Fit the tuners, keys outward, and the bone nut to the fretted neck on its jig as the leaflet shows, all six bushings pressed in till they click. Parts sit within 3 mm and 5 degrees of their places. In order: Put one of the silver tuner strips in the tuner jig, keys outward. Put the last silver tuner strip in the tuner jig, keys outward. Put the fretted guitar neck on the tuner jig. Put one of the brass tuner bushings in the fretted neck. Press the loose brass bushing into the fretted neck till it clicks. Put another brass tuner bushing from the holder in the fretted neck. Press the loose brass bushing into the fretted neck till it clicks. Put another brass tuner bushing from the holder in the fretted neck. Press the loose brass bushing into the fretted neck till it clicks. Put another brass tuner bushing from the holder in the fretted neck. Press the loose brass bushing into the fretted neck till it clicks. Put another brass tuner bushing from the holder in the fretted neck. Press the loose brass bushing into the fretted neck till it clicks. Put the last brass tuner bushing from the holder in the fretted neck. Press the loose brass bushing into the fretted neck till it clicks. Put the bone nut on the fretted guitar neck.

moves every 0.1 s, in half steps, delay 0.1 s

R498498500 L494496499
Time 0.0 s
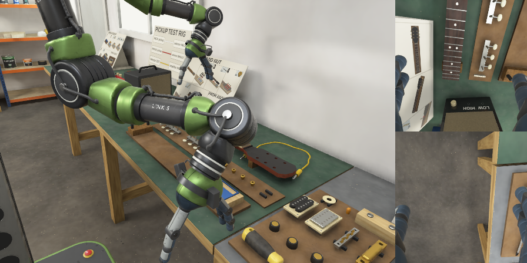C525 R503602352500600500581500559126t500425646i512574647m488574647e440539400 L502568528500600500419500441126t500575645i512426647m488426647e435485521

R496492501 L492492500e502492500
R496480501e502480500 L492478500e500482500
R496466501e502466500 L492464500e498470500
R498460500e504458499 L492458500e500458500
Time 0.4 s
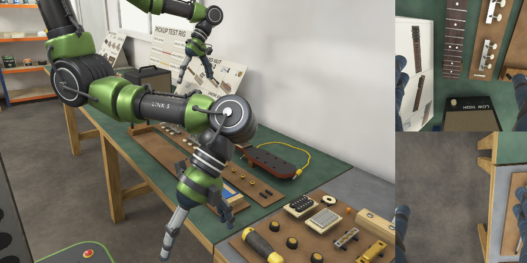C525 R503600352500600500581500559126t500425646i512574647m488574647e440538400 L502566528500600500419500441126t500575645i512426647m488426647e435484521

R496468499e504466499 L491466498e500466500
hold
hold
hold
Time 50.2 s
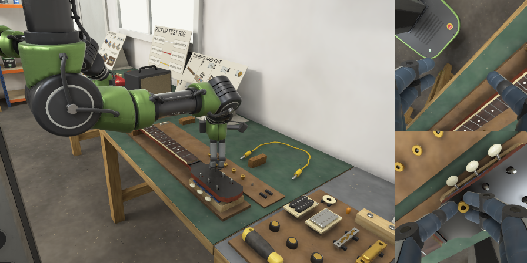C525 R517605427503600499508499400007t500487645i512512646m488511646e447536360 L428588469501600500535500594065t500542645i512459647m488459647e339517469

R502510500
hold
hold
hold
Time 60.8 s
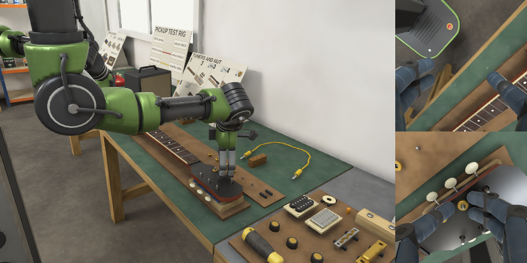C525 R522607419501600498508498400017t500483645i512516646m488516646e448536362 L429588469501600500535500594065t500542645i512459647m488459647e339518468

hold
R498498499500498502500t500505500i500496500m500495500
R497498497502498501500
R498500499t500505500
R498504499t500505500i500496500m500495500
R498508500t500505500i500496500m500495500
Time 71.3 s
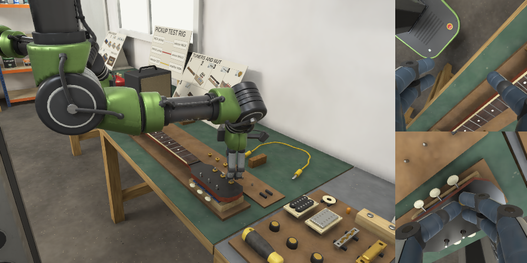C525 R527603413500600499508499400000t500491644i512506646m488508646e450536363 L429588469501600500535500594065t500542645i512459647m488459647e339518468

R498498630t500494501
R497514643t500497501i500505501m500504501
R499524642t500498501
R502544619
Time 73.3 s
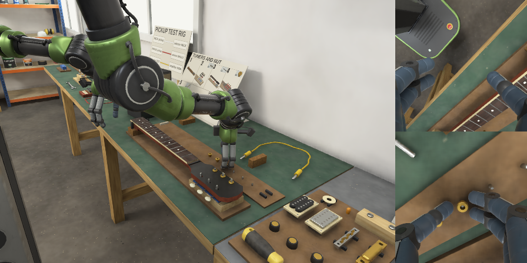C525 R528619452500600500508500400019t500482646i512518647m488517647e469533380 L429588469501600500535500594065t500542645i512459647m488459647e339518468

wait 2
Rt500505500i500494500m500495500
hold
Rt500506500i500494500m500494500
Rt500503499i500498499m500497499
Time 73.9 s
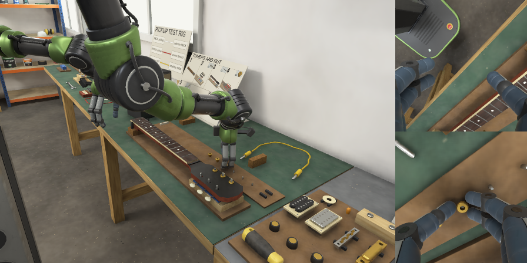C525 R528620452500600500508500400011t500486646i512513647m488513647e469533380 L429588469501600500535500594065t500542645i512459647m488459647e339518468

Rt500503499i500498499m500498499
Rt500503499i500498499m500497499
hold
hold
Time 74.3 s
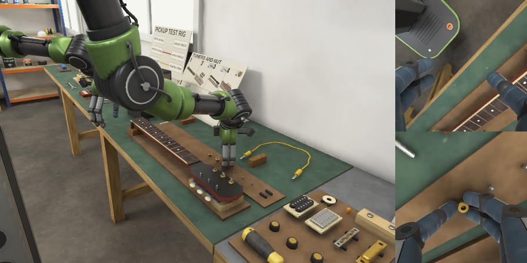C525 R528620452500600500508500400007t500488645i512511646m488512647e469533380 L429588469501600500535500594065t500542645i512459647m488459647e339518468

R500486498
R500472498
R500446498
R501428494
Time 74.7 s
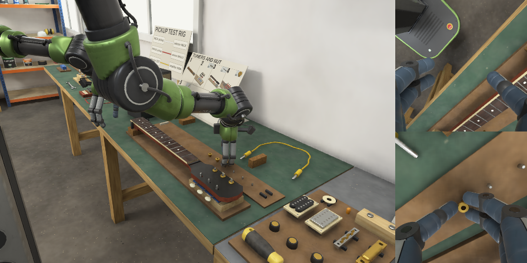C525 R528617452500600500508500400007t500488645i512511646m488512647e469533379 L429588469501600500535500594065t500542645i512459647m488459647e339518468

R495420470498500500500
R486426440
R477450403
R471474377
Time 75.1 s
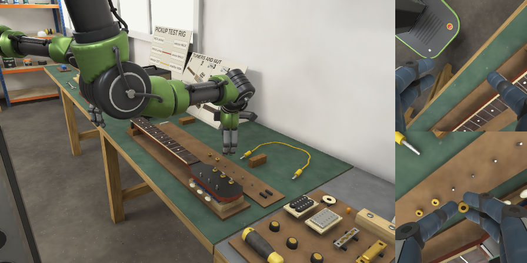C525 R527604446500600500508500400006t500488645i512511646m488512647e464534375 L429588469501600500535500594065t500542645i512459647m488459647e339518468

R470494363
R467502362
R469504368
R469504378
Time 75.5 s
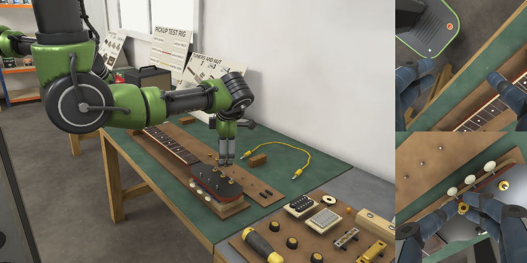C525 R521602423500600500508500400006t500488645i512511646m488512647e451536363 L429588469501600500535500594065t500542645i512459647m488459647e339518468

R474502399
R480502423
R487502454
hold
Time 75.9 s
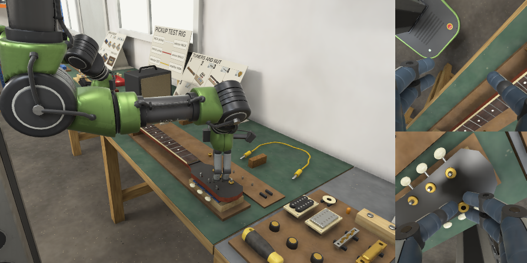C525 R517602406500600500508500400006t500488645i512511646m488512647e439535359 L429588469501600500535500594065t500542645i512459647m488459647e339518468

hold
hold
hold
R501504498
R501508494
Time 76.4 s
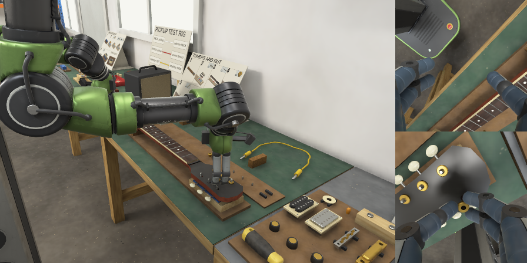C525 R517603405500600500508500400006t500488645i512511646m488512647e438535358 L429588469501600500535500594065t500542645i512459647m488459647e339518468

R499510494
R497512497
R498514499
R500514498
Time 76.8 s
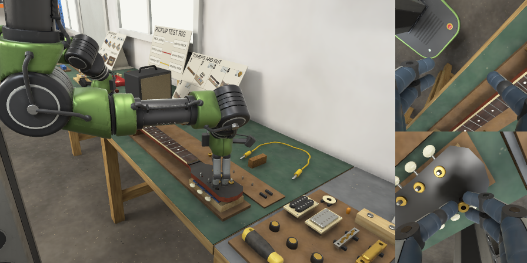C525 R517604404500600500508499400006t500488645i512511646m488512647e438535359 L429588469501600500535500594065t500542645i512459647m488459647e339518468

R500512500
R500508500
R500506500
hold
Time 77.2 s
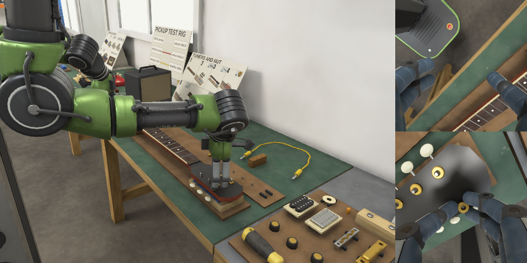C525 R517607404500600499508499400006t500488645i512511646m488511647e438535359 L429588469501600500535500594065t500542645i512459647m488459647e339518468

hold
hold
Rt500501500m500499500
Ri500499500
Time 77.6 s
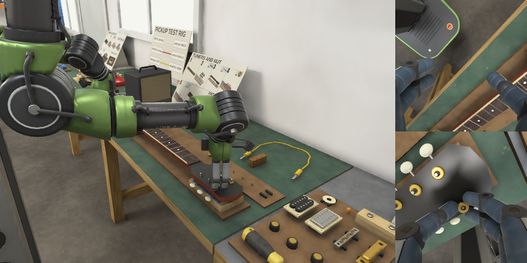C525 R517607404500600499508499400006t500488645i512511646m488511647e438535359 L429588469501600500535500594065t500542645i512459647m488459647e339518468

Rt500499500i500501500m500501500
Rt500498500i500503500m500502500
Rt500497500i500504500m500504500
Rt500496500i500504500m500504500
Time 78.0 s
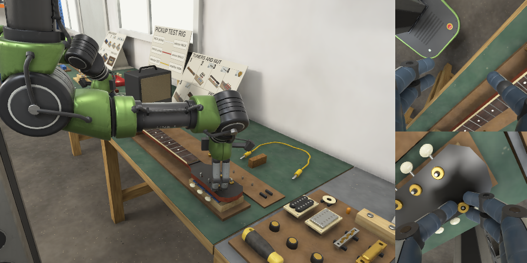C525 R517607404500600499508499400009t500486646i512512646m488513647e438535359 L429588469501600500535500594065t500542645i512459647m488459647e339518468

hold
Ri500502500
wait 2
R498500499t500505500i500496501m500495500
R496500499t500506500m500494500
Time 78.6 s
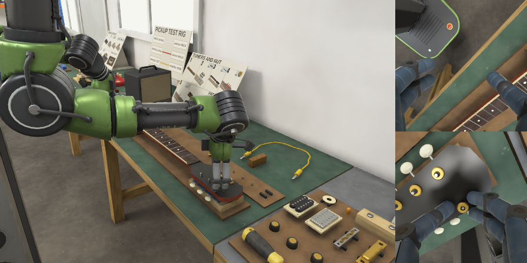C525 R517607404500600499508499400017t500482646i512516646m488517647e438535359 L429588469501600500535500594065t500542645i512459647m488459647e339518468

Ri500495500m500494500
Rt500503499i500497499m500497499
Rt500504498i500497498m500497498
Ri500498499
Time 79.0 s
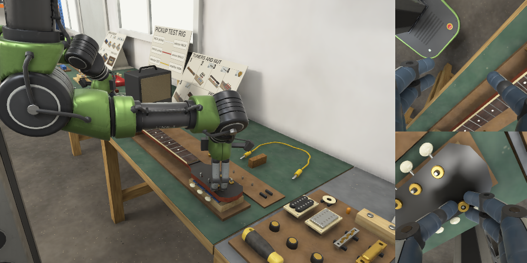C525 R516607404500600499508499400007t500487646i512512647m488512647e438535359 L429588469501600500535500594065t500542645i512459647m488459647e339518468

Ri500497499m500497499
hold
hold
R500498498
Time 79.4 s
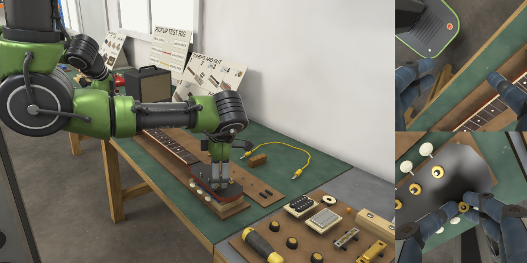C525 R516607404500600499508499400006t500488645i512511646m488511646e438535359 L429588469501600500535500594065t500542645i512459647m488459647e339518468

R500496498
hold
hold
hold
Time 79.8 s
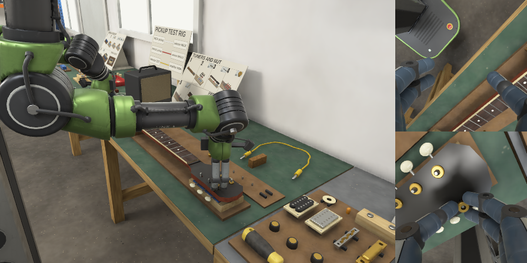C525 R516607404500600500508499400006t500488645i512510646m488511646e438535359 L429588469501600500535500594065t500542645i512459647m488459647e339518468

Ri500499500m500498500
Rt500501500m500499500
Rt500499500i500501500m500501500
Rt500498500i500502500m500502500
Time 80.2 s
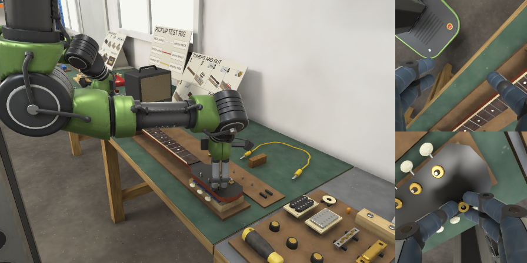C525 R516607404500600499508499400006t500488645i512511647m488511647e438535359 L429588469501600500535500594065t500542645i512459647m488459647e339518468

Rt500496500i500504500m500504500
R502500500t500496500i500504500m500504500
Rm500504500
Ri500502500
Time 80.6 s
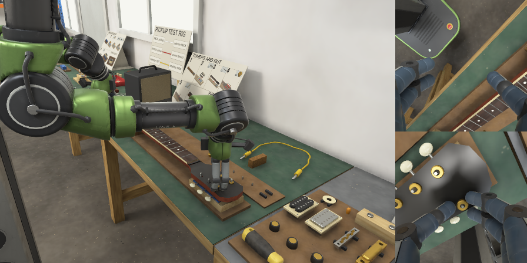C525 R516607404500600499508499400014t500484645i512515646m488515647e438535359 L429588469501600500535500594065t500542645i512459647m488459647e339518468

Rt500499500i500502500
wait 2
R498500499502502500500t500505500i500495500m500494500
R498502500i500495500
Rt500505500i500495500m500494500
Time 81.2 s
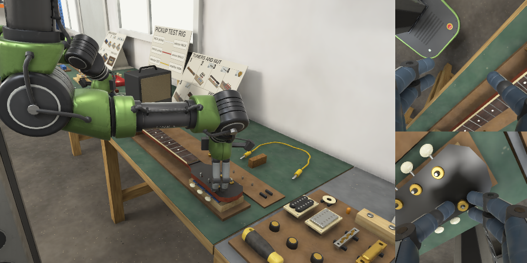C525 R517607404500600500508500400013t500485645i512515647m488514647e438535359 L429588469501600500535500594065t500542645i512459647m488459647e339518468

Rt500502499i500499499m500498499
R498500499t500504498i500498499m500497498
Rt500503499m500497499
hold
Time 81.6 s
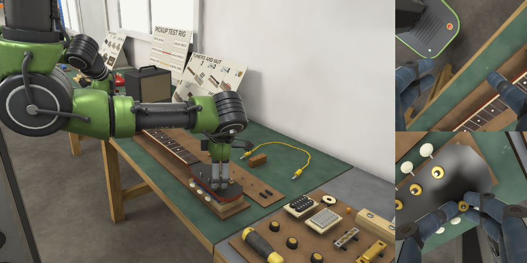C525 R516607404500600500507500400007t500488645i512512646m488511646e438535359 L429588469501600500535500594065t500542645i512459647m488459647e339518468

Ri500498500
hold
hold
R500498500
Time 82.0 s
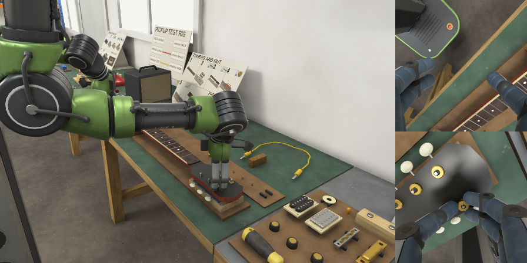C525 R516607404500600500507500400006t500488645i512511646m488511647e438535358 L429588469501600500535500594065t500542645i512459647m488459647e339518468

hold
hold
R502498500
hold
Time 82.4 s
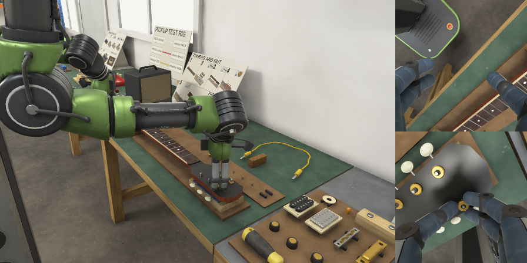C525 R516607405500600500507500400006t500488645i512511646m488511647e438535358 L429588469501600500535500594065t500542645i512459647m488459647e339518468

hold
hold
Rt500501500m500499500
Rt500501500i500501500m500499500
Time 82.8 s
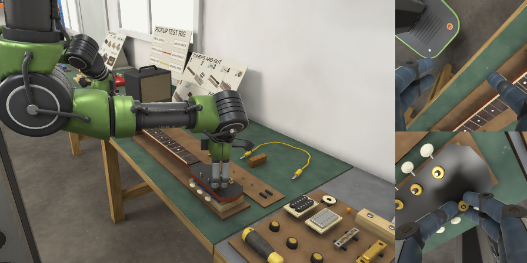C525 R516607405500600500507500400006t500488645i512511646m488511647e438535359 L429588469501600500535500594065t500542645i512459647m488459647e339518468

Rt500498500i500502500m500501500
Rt500497500i500503500m500503500
Rt500496500i500504500m500504500
Rm500504500
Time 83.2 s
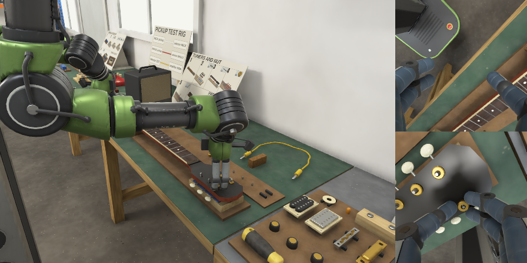C525 R517607405500600500507500400010t500486645i512513646m488513647e438535359 L429588469501600500535500594065t500542645i512459647m488459647e339518468

Rt500498500m500504500
Ri500502500m500502500
Rt500499500
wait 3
Rt500505500i500496500m500494499
R498502499500498500500
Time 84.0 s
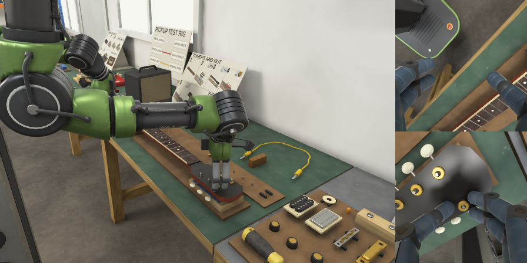C525 R517607405500600500507500400017t500483646i512517646m488517647e438535359 L429588469501600500535500594065t500542645i512459647m488459647e339518468

Rt500505500i500496500m500494499
Rt500501500i500499500m500499500
Rt500504498i500498499m500498499
Rt500503498
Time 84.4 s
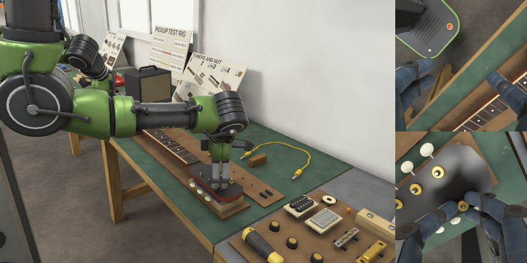C525 R516607405500600500508500400008t500487646i512513646m488512646e438535359 L429588469501600500535500594065t500542645i512459647m488459647e339518468

Rt500503499m500497499
hold
hold
hold
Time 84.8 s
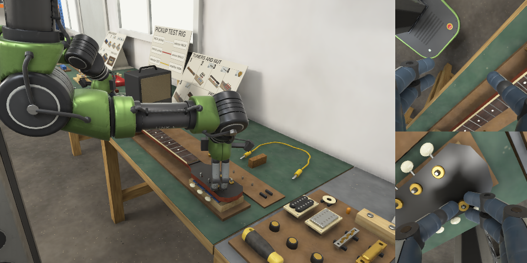C525 R516607405500600500508500400006t500488645i512512646m488511646e438535359 L429588469501600500535500594065t500542645i512459647m488459647e339518468

R500496500
R502496500
hold
hold
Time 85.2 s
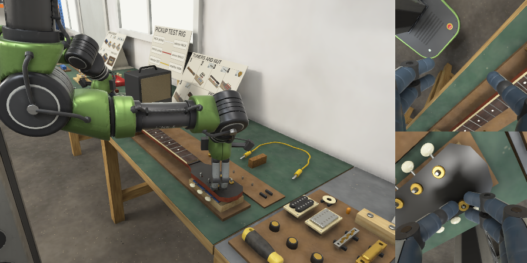C525 R516607405500600500508500400006t500488645i512512646m488511646e438535359 L429588469501600500535500594065t500542645i512459647m488459647e339518468

R502500500
hold
hold
hold
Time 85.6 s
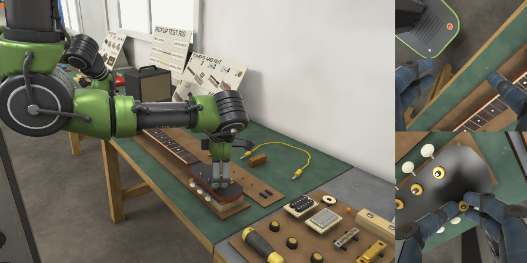C525 R517607405500600500508500400006t500488645i512512646m488511646e438535359 L429588469501600500535500594065t500542645i512459647m488459647e339518468

hold
Rt500501500m500499500
Rt500499500i500501500m500501500
Rt500498500i500503500m500502500
Rt500496500i500504500m500504500
Ri500502500
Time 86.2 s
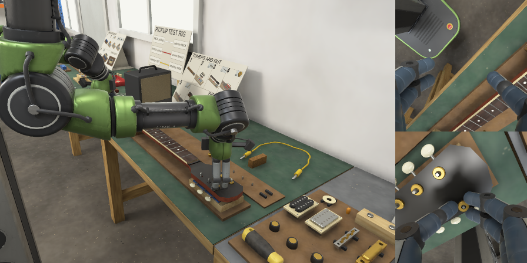C525 R517607405500600500508500400008t500487645i512512646m488513647e438535359 L429588469501600500535500594065t500542645i512459647m488459647e339518468

hold
Rt500498500i500501500
Ri500501501m500501500
Ri500502501
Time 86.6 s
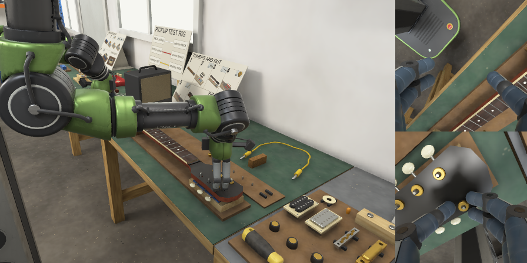C525 R517607405500600500508500400014t500484645i512515646m488516647e438535359 L429588469501600500535500594065t500542645i512459647m488459647e339518468

Rt500499500
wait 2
R498500499t500505500i500495500m500495500
R498502499498502500500
Rt500505500m500495500
Rt500502499m500498499
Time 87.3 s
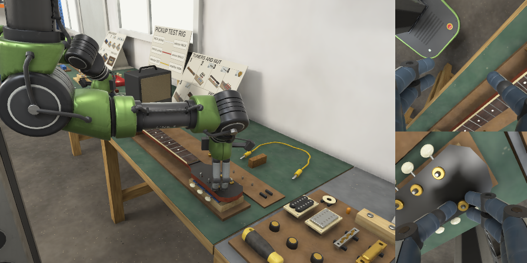C525 R517607405500600500508500400009t500487645i512512647m488513647e438535359 L429588469501600500535500594065t500542645i512459647m488459647e339518468

Rt500503499i500498499m500497499
hold
hold
hold
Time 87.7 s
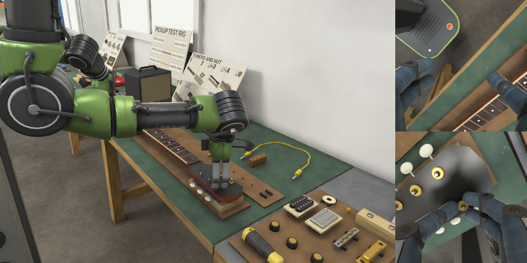C525 R517607405500600499507499400006t500488645i512511646m488512646e438535359 L429588469501600500535500594065t500542645i512459647m488459647e339518468

Ri500499500
hold
R501498498
hold
hold
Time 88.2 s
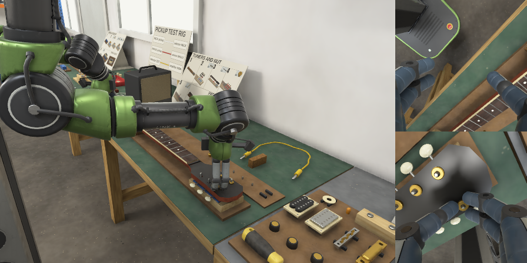C525 R517607404500600499507499400006t500488645i512510646m488511646e438535359 L429588469501600500535500594065t500542645i512459647m488459647e339518468

hold
Rt500501500m500499500
Rt500500499m500501500
R500500500t500498500i500502500m500502500
Rt500497500i500504500m500503500
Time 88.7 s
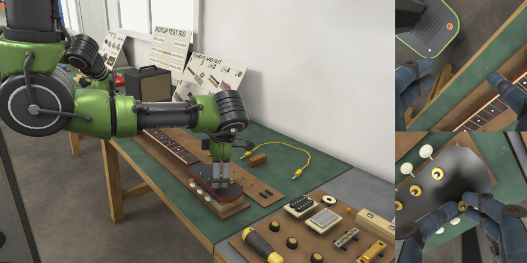C525 R517607404500600499507499400006t500488645i512510646m488512647e438535359 L429588469501600500535500594065t500542645i512459647m488459647e339518468

Rt500496500i500505500m500504500
hold
Rt500498500i500503500
Rt500498501i500502501
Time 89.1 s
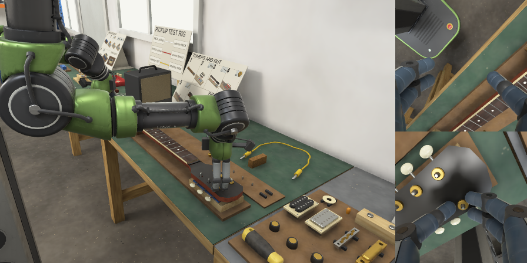C525 R517607404500600499507499400014t500484645i512515646m488516647e438535359 L429588469501600500535500594065t500542645i512459647m488459647e339518468

Rm500501500
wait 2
R497498497502498500500t500506500i500495500m500495500
hold
R497502497t500506500i500495500m500495500
R498508499t500506500i500494500m500495500
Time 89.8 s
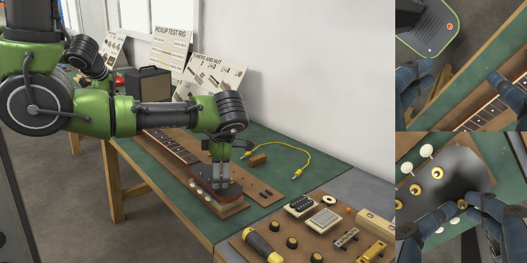C525 R517607404500600500508500400009t500487646i512513647m488513647e438535359 L429588469501600500535500594065t500542645i512459647m488459647e339518468

R498510499t500506500i500495500m500495500
Rt500501500i500494500m500495500
R499508496t500503499i500498499m500498499
Rt500506497i500496498m500496498
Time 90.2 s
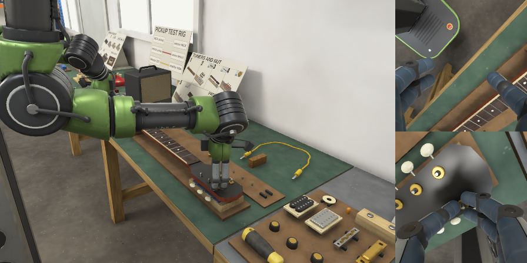C525 R516607405501600500508500400002t500490646i512508647m488509647e438535359 L428588469501600500535500594065t500542645i512459647m488459647e339517468

hold
Rt500507497i500496498m500496498
Rt500506498
R499502496
R497486497t500501499i500501500m500500499
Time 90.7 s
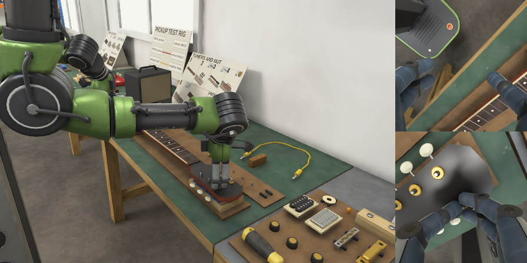C525 R516607404500600501508500400000t500492645i512506646m488508646e438535359 L428588469501600500535500594065t500542645i512459647m488459647e339518468

R499468502t500494500i500507500m500505500
R499460529t500490501i500511501m500510501
R503466563t500490501i500510501
R507484605
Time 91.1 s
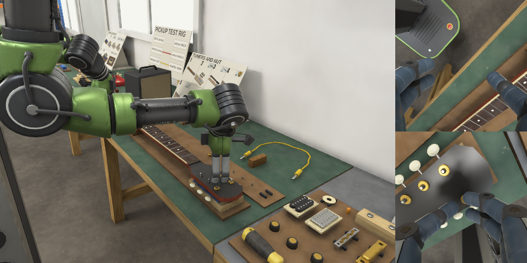C525 R516603407500600500508500400011t500486645i512513646m488514646e438535358 L429588469501600500535500594065t500542645i512459647m488459647e339518468

R512496635
R513502651
R514504655
R511510651
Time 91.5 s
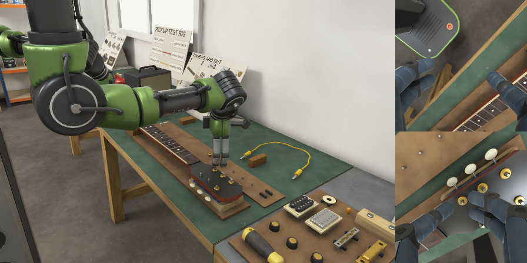C525 R518602430500600499508499400018t500482645i512517647m488517647e448536361 L429588469501600500535500594065t500542645i512459647m488459647e339518468

R509520642
R506540620
R506558593
R506562560
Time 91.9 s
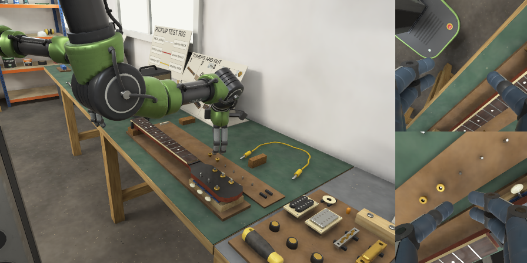C525 R520607454500600499508499400018t500482645i512517647m488517647e462535374 L429588469501600500535500594065t500542645i512459647m488459647e339518468

R506554535
R504534516
R503516505
R500504500500500500500
